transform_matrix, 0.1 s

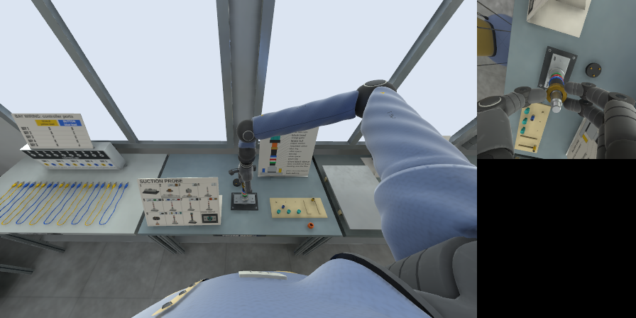R 599 -126 196, 0 1 -100, 100 6 0, 28, tips 0 -28 158, 15 22 160, -15 23 161. Base. Head -9 48. Camera 135 -19 946, 66 -10 -75, -16 -99 0
matrix: -0.062 0.998 -0.002 0.599 0.998 0.062 0.006 -0.126 0.006 -0.001 -1.000 0.196; gripper: 0.028; thumb: 0.000 -0.028 0.158; index: 0.015 0.022 0.160; middle: -0.015 0.023 0.161
base: 0.000 0.000 0.000
head: -0.156 0.839

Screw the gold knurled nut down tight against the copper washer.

matrix: -0.154 0.988 0.005 0.599 0.988 0.154 0.005 -0.126 0.004 0.006 -1.000 0.196; gripper: 0.034; thumb: 0.000 -0.032 0.158; index: 0.015 0.027 0.160; middle: -0.015 0.027 0.161
